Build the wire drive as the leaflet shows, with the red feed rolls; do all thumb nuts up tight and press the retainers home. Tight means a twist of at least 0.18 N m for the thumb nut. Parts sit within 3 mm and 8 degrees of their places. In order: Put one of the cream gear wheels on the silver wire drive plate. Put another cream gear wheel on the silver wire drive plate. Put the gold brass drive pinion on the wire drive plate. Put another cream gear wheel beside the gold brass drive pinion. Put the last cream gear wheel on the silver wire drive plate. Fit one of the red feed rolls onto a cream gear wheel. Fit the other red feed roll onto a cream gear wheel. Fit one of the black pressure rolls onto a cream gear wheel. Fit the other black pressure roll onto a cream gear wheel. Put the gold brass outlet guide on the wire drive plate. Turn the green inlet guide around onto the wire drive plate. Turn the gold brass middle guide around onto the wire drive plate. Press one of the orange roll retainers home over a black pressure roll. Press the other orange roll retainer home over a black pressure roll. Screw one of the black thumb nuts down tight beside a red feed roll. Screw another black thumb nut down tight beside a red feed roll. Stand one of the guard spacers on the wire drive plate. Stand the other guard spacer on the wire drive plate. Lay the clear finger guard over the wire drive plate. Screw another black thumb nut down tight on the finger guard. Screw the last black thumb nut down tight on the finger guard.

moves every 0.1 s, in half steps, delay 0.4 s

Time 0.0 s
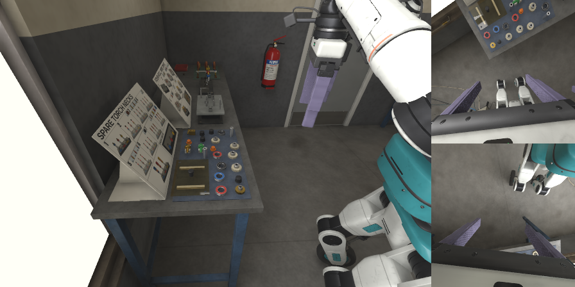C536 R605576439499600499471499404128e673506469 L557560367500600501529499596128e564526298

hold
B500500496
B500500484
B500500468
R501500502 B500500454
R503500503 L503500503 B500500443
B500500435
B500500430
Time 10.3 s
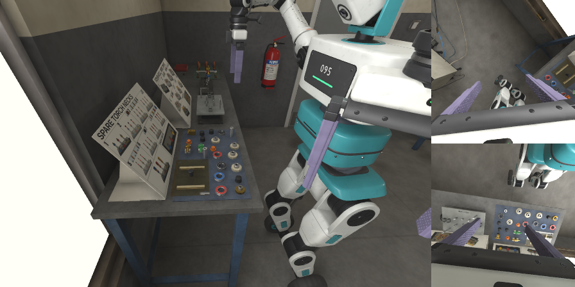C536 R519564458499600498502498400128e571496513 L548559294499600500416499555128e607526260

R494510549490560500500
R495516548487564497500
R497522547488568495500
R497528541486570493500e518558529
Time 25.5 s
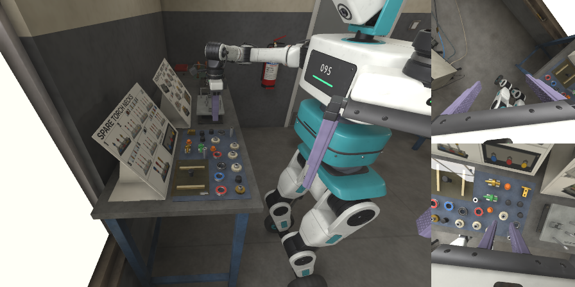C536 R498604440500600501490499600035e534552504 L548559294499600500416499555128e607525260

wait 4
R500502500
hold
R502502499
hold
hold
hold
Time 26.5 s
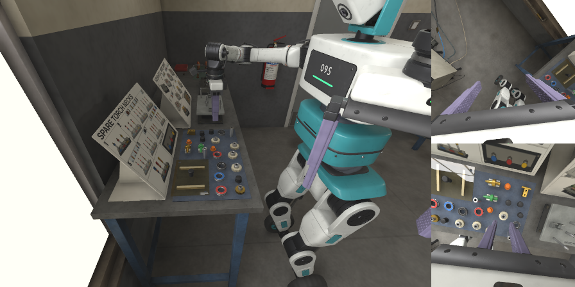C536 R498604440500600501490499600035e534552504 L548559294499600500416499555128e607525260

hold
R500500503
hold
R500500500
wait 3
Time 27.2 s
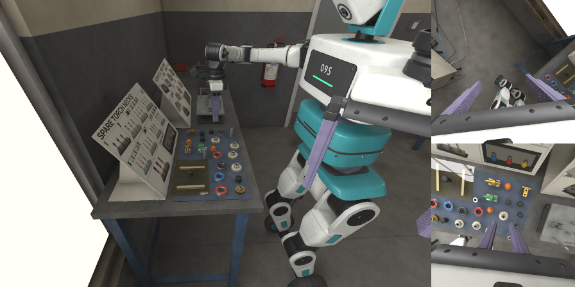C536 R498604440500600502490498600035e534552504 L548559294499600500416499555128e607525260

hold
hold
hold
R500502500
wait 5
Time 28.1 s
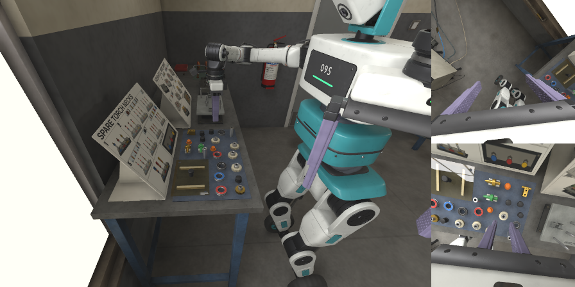C536 R498605440500600501490499600035e534552504 L548559294499600500416499555128e607525260

hold
R502500499500502500500
R500500500
hold
R500502500
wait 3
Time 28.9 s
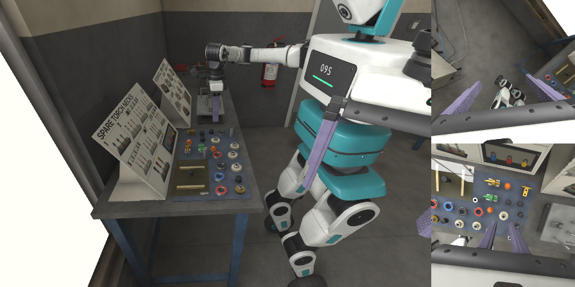C536 R498605440500600501491499600035e534553504 L548559294499600500416499555128e607525260

hold
hold
R500502500
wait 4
R498502501
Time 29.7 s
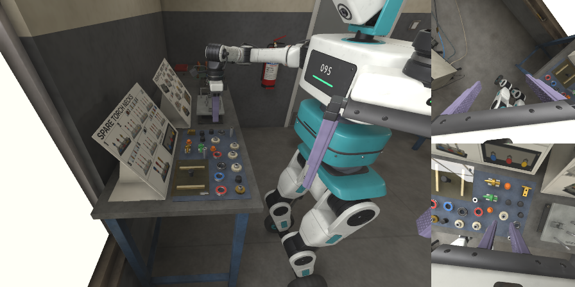C536 R498605440500600501491499600035e534553504 L548559294499600500416499555128e607525260

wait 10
R502502499
hold
hold
R498500501
hold
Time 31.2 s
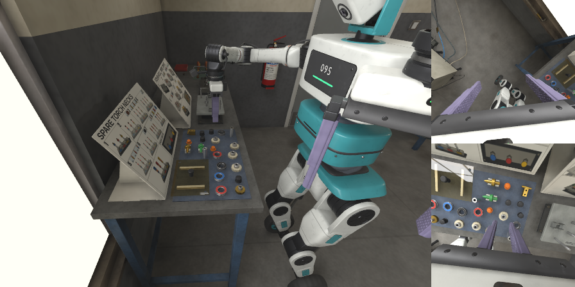C536 R498605440500600501491499600035e534553504 L548559294499600500416499555128e607525260

hold
hold
R500502500
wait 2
R501500502
hold
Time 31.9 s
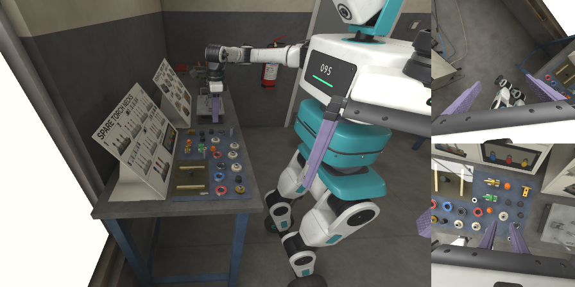C536 R498606440500600501491499600035e534553504 L548559294499600500416499555128e607525260

R502500499
hold
R499502498
hold
hold
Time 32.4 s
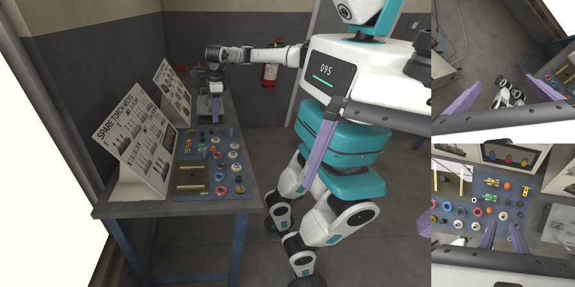C536 R498606440500600501491499600035e535553505 L548559294499600500416499555128e607525260

hold
hold
hold
hold
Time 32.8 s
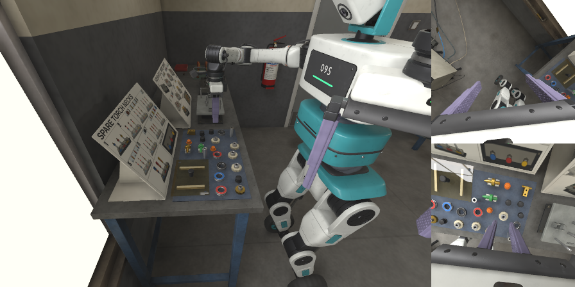C536 R498606440500600501491499600035e534553504 L548559294499600500416499555128e607525260

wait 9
R500502500
hold
R501502502
hold
hold
hold
hold
hold
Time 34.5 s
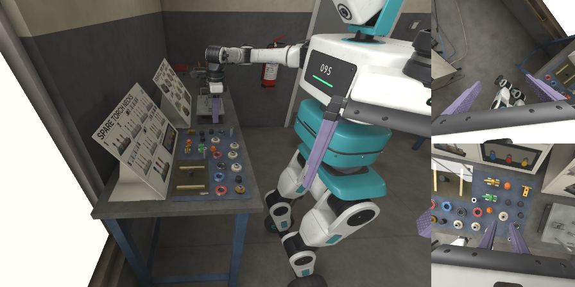C536 R498607440500600502491499600035e534553504 L548559294499600500416499555128e607525260

R500502500
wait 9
R499502498
hold
hold
hold
hold
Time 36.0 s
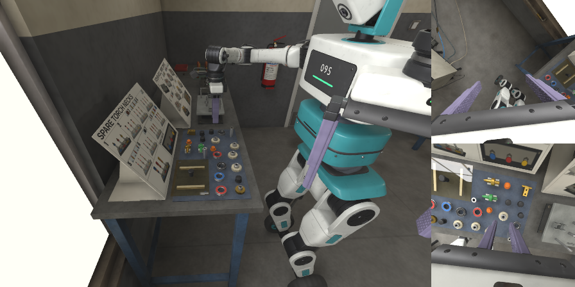C536 R498607440500600501491499600035e535553505 L548559294499600500416499555128e607525260

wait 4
R500502500
hold
hold
hold
R500502500
hold
R501500502
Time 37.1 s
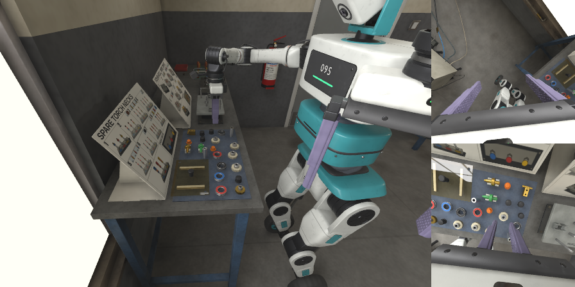C536 R498607440500600501491499600035e534554504 L548559294499600500416499555128e607525260

hold
hold
hold
hold
hold
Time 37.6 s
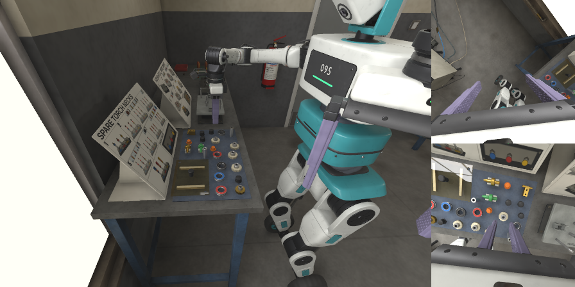C536 R498608440500600501491499600035e535554504 L548559294499600500416499555128e607525260

hold
hold
hold
R502502499
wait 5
R497502500
hold
R500502500
hold
hold
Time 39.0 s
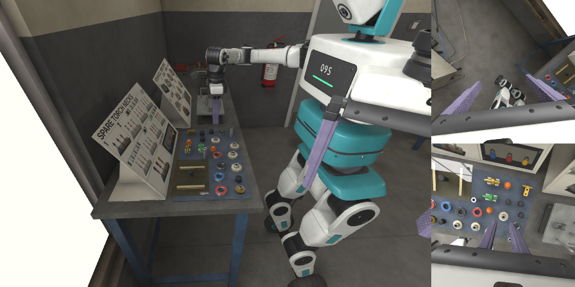C536 R499608440500600501491499600035e535554505 L548559294499600500416499555128e607525260

hold
hold
R500502500
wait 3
R498500501
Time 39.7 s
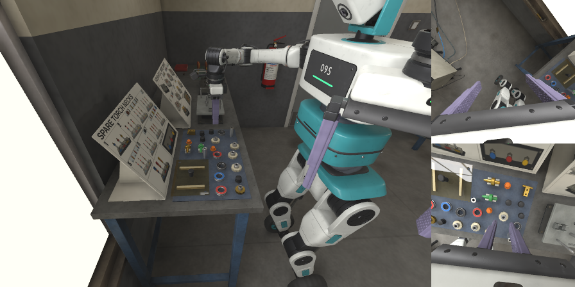C536 R498608440500600501491499600035e535554504 L548559294499600500416499555128e607525260

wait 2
R500498500
hold
R500500500
R500502500
hold
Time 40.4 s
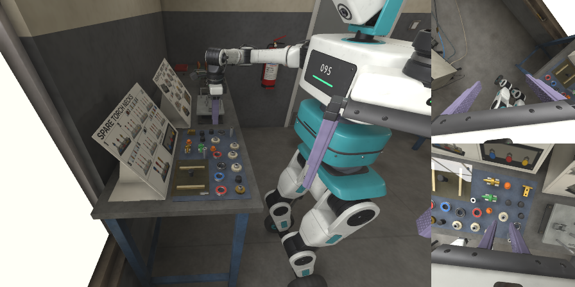C536 R498608440500600501491499600035e535554504 L548559294499600500416499555128e607525260

R500502500
hold
R502502499
hold
hold
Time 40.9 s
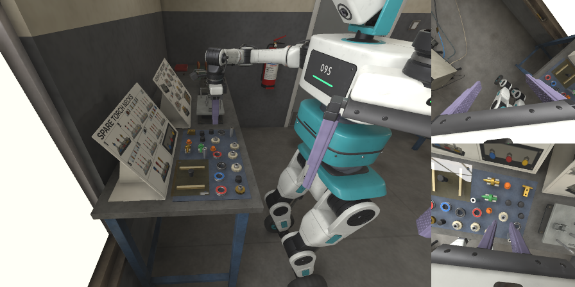C536 R498608440500600501491499600035e535554504 L548559294499600500416499555128e607525260

hold
hold
R501502502
hold
R498500501
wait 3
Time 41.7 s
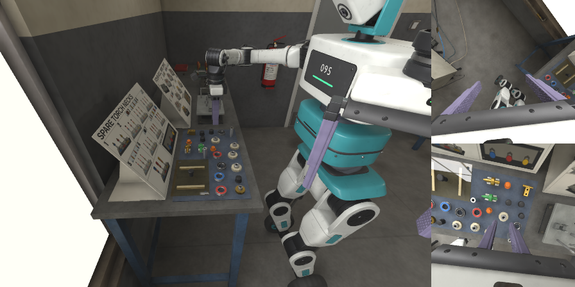C536 R499609440500600501491499600035e535554505 L548559294499600500416499555128e607525260

hold
hold
hold
R502502499
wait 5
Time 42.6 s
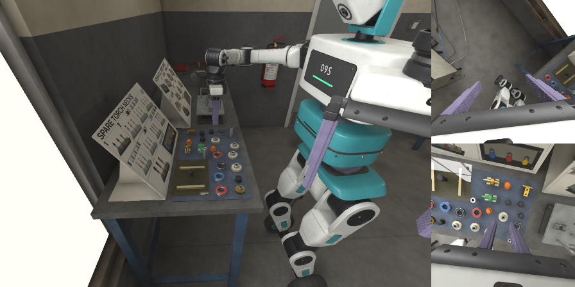C536 R498609440500600501491499600035e535554505 L548559294499600500416499555128e607525260

hold
R500502500
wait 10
R500502500500502500500
hold
hold
hold
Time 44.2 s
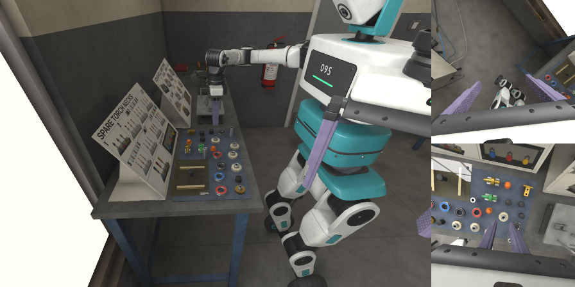C536 R499609440500600501491499600035e535554505 L548559294499600500416499555128e607525260

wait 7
R500502500
hold
hold
hold
hold
R500502500
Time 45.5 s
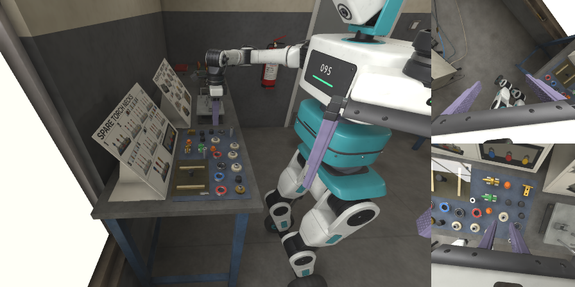C536 R499610440500600501492499600035e535555505 L548559294499600500416499555128e607525260

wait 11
R501502502
hold
hold
hold
hold
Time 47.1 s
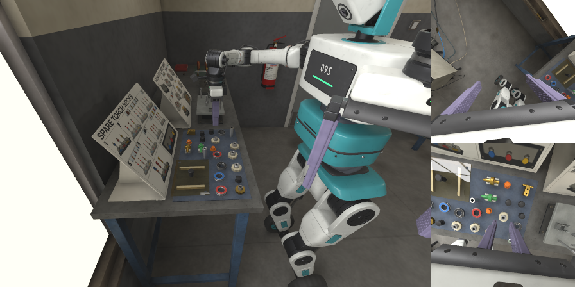C536 R499610440500600501492499600035e535555505 L548559294499600500416499555128e607525260

R499502498
hold
hold
hold
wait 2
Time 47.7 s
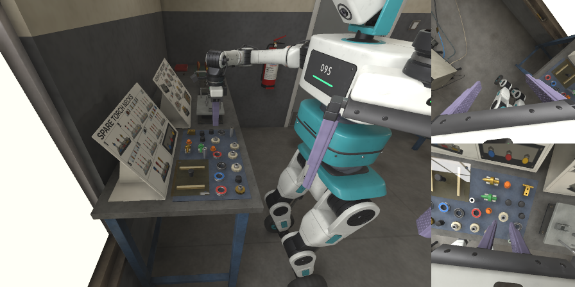C536 R499611440500600501492499600035e535555505 L548559294499600500416499555128e607525260

hold
R501502502
hold
hold
R498500501
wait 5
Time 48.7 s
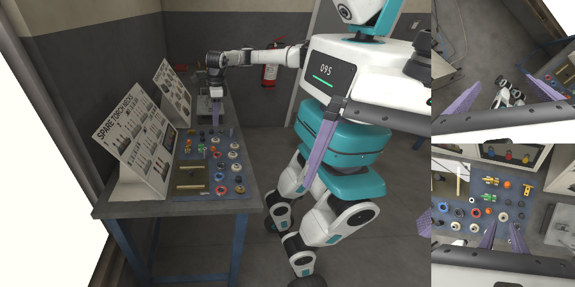C536 R499611440500600501492499600035e535555505 L548559294499600500416499555128e607525260

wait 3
R500502500
hold
hold
R502500499
hold
hold
R500502500
hold
hold
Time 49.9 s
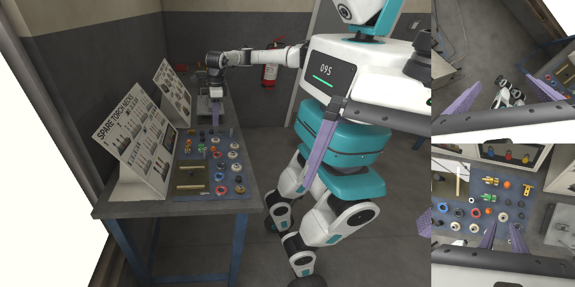C536 R499611440500600501492499600035e535555505 L548559294499600500416499555128e607525260

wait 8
R500502500
hold
hold
hold
hold
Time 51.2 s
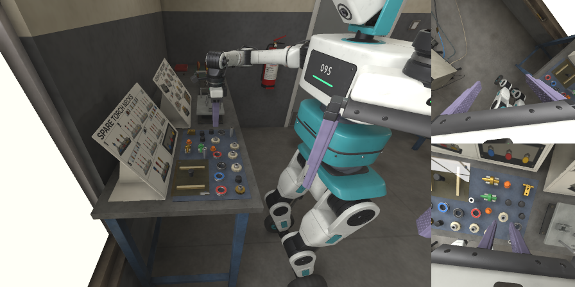C536 R499611440500600501492499600035e535555505 L548559294499600500416499555128e607525260

hold
R499502498
hold
hold
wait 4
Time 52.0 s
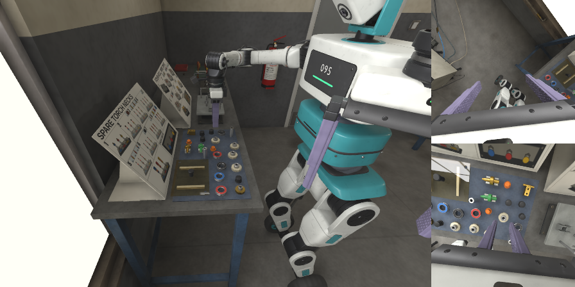C536 R498612440500600501492499600035e535555505 L548559294499600500416499555128e607525260

hold
hold
hold
hold
R501502502
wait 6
R500502500
hold
hold
hold
hold
hold
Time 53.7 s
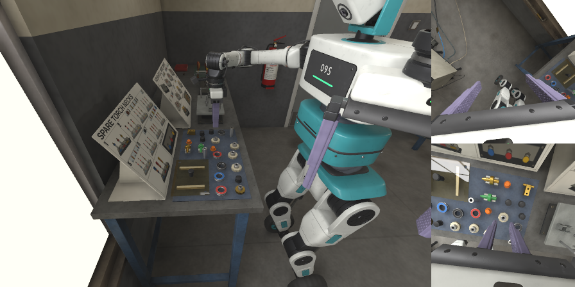C536 R499612440500600501492499600035e535556505 L548559294499600500416499555128e607525260

hold
hold
hold
hold
hold
R499502498
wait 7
R501502502
hold
hold
hold
hold
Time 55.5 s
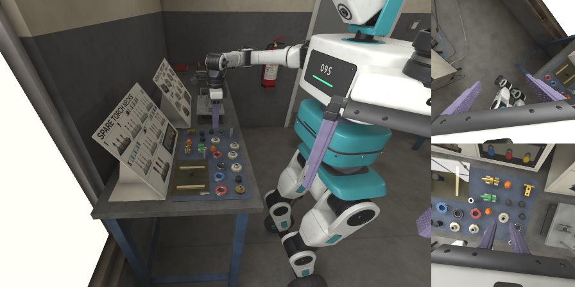C536 R498613440500600501492499600035e535556505 L548559294499600500416499555128e607525260

R500502500
hold
hold
hold
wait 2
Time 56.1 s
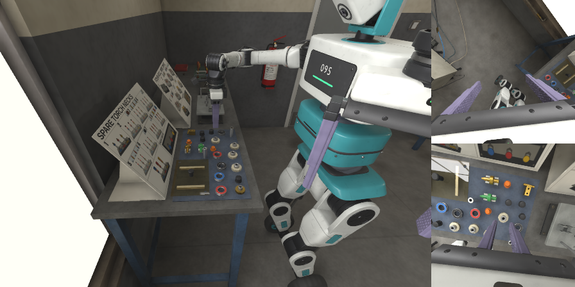C536 R499613440500600501492499600035e535556505 L548559294499600500416499555128e607525260

hold
hold
hold
R500502500
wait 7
R500502500
hold
hold
hold
hold
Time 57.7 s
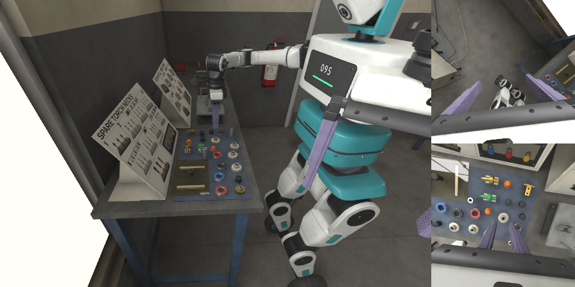C536 R499614440500600501492499600035e536556505 L548559294499600500416499555128e607525260

hold
hold
hold
hold
hold
R500502500
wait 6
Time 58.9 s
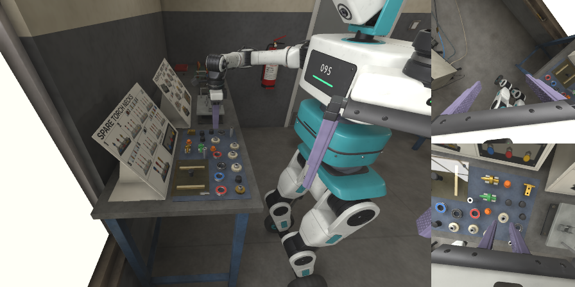C536 R499614440500600501492499600035e536556505 L548559294499600500416499555128e607525260

R502500499
hold
R499500498
hold
R498502501
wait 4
R502500499500502500500
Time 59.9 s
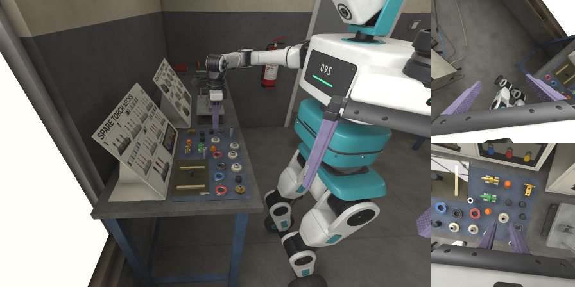C536 R499614440500600501492499600035e535556505 L548559294499600500416499555128e607525260

hold
hold
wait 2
R498500501
hold
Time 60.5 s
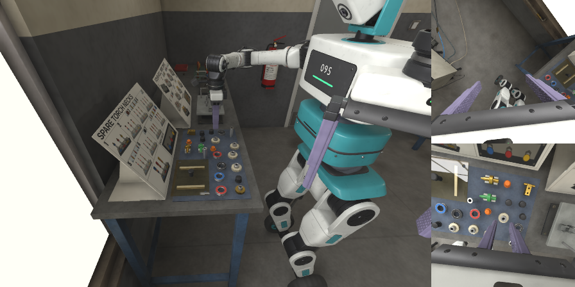C536 R499614440500600501493499600035e536556505 L548559294499600500416499555128e607525260

hold
R501502502
hold
R500502500
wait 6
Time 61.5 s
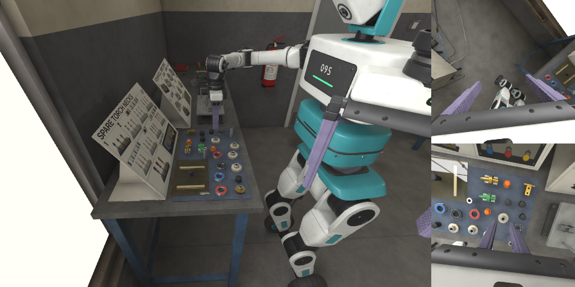C536 R499615440500600501493499600035e536557505 L548559294499600500416499555128e607525260

hold
R500502500
hold
hold
R500502500
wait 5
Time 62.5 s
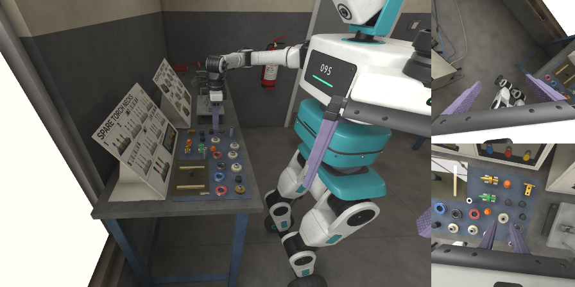C536 R499615440500600501493499600035e536557505 L548559294499600500416499555128e607525260

hold
hold
hold
hold
hold
hold
R500502500
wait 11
R501502502
hold
hold
hold
hold
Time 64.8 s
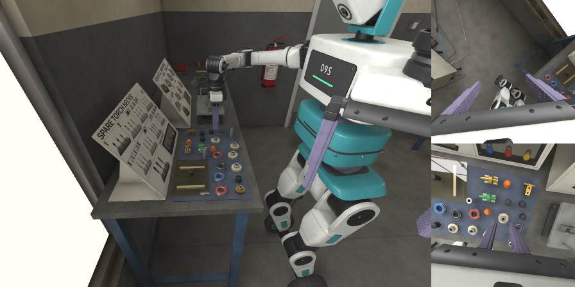C536 R499615440500600501493499600035e536557505 L548559294499600500416499555128e607525260

R498500501
R497500500
R499500498
hold
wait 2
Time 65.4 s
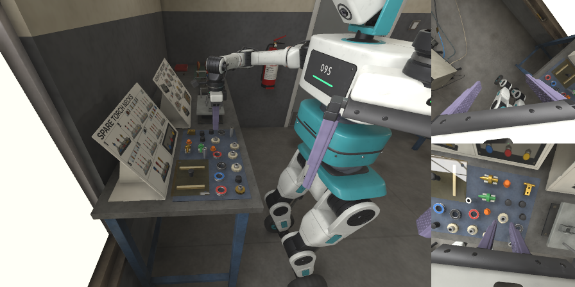C536 R499616440500600501493499600035e536557505 L548559294499600500416499555128e607525260

R500502500
hold
hold
hold
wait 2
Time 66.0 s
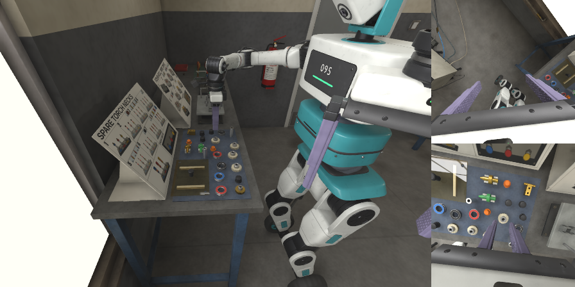C536 R499616440500600501493499600035e536557505 L548559294499600500416499555128e607525260

hold
R500502500
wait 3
R503500500
hold
R500502500
hold
hold
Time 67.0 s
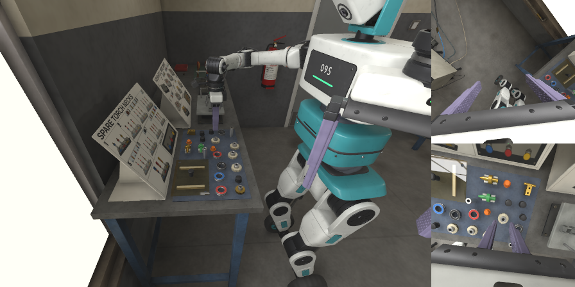C536 R499616440500600501493499600035e536557505 L548559294499600500416499555128e607525260

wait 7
R502502499
hold
hold
hold
hold
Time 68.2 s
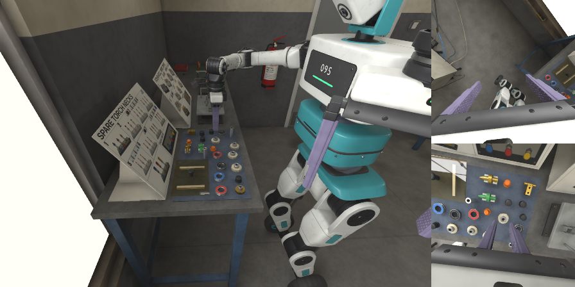C536 R499616440500600501493499600035e536557505 L548559294499600500416499555128e607525260

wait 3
R498500501
R498502501
hold
hold
R500502500
hold
hold
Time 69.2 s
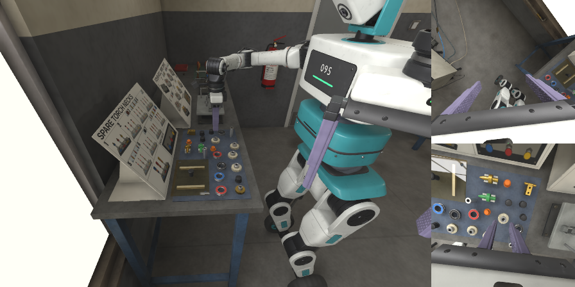C536 R499617440500600501493499600035e536557505 L548559294499600500416499555128e607525260

R498500501
hold
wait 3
R502500499
hold
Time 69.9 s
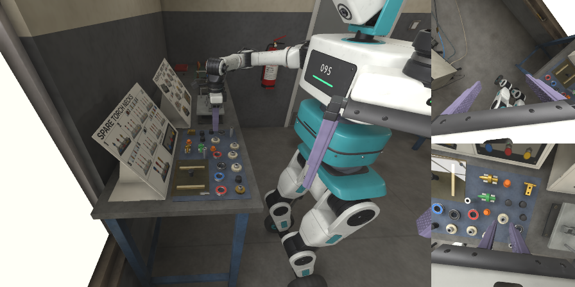C536 R499617440500600501493499600035e536558505 L548559294499600500416499555128e607525260

hold
hold
hold
R500502500
hold
hold
hold
hold
R500502500
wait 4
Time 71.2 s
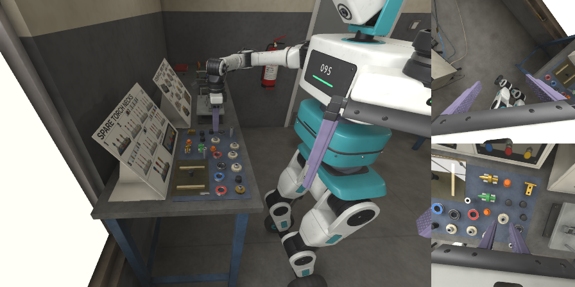C536 R499618440500600501493499600035e536558505 L548559294499600500416499555128e607525260

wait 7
R500502500
hold
hold
hold
hold
hold
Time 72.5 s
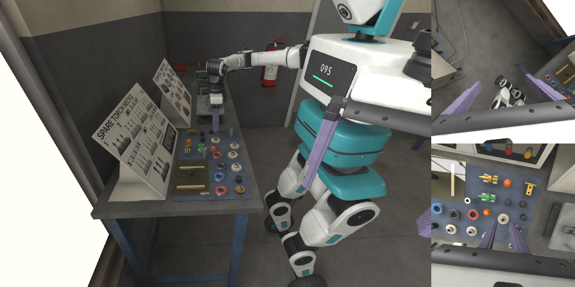C536 R499618440500600501493499600035e536558505 L548559294499600500416499555128e607525260

hold
R500502500
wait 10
R500502500
hold
hold
hold
hold
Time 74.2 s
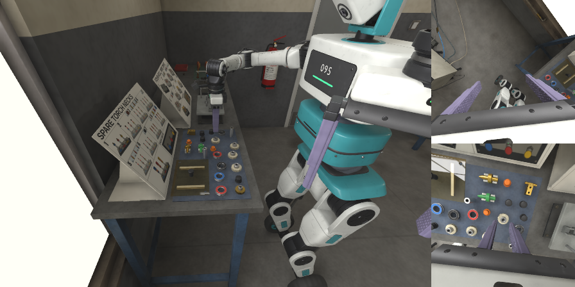C536 R499618440500600501493499600035e536558505 L548559294499600500416499555128e607525260

hold
hold
hold
R500502500
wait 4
R498500501
hold
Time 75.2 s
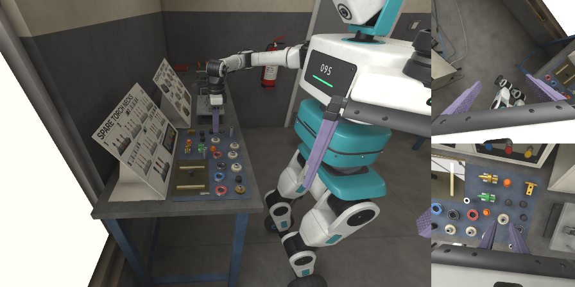C536 R499619440500600502493499600035e536558505 L548559294499600500416499555128e607525260

hold
hold
R500502500500502500500
hold
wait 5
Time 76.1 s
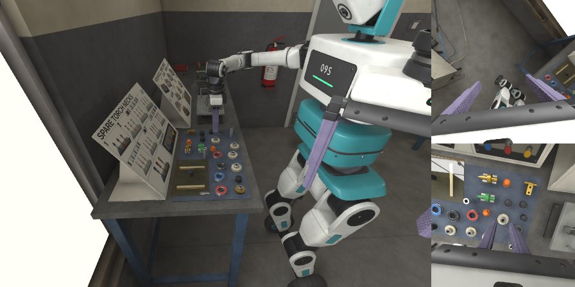C536 R499619440500600501494499600035e536558505 L548559294499600500416499555128e607525260

hold
R502500499
hold
R500502500
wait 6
R500502500
hold
hold
hold
hold
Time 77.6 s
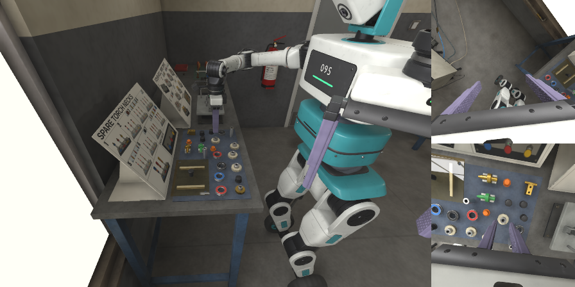C536 R499619440500600501494499600035e536558505 L548559294499600500416499555128e607525260

hold
hold
hold
hold
hold
hold
R500502500
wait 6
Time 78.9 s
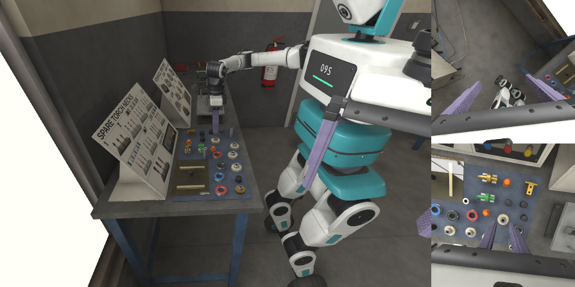C536 R499620440500600501494499600035e536559505 L548559294499600500416499555128e607525260

hold
R501502502
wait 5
R500500497
hold
R500502500
hold
hold
hold
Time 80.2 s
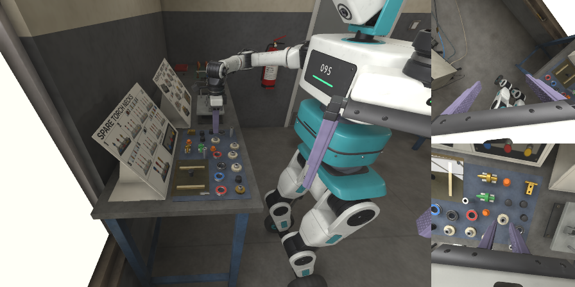C536 R499620440500600501494499600035e536559505 L548559294499600500416499555128e607525260

hold
hold
hold
hold
R499502498
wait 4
